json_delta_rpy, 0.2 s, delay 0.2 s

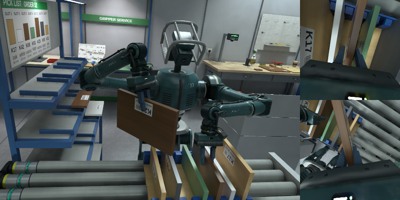R 446 -221 1256, 22 20 -95, 68 -73 0, 18. L 495 50 1033, 30 0 -95, 0 -100 0, 30. Base. Camera 1187 -319 1580, -92 14 -37, 12 99 8

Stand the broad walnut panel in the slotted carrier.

{"right": {"position": {"x": 10.0, "y": 28.3, "z": -4.6}, "rotation": {"roll": -0.5, "pitch": 0.6, "yaw": -7.0}, "grip": 0.07}, "left": {"position": {"x": -3.5, "y": 13.8, "z": 36.0}, "rotation": {"roll": 0.0, "pitch": -0.1, "yaw": -3.3}}}
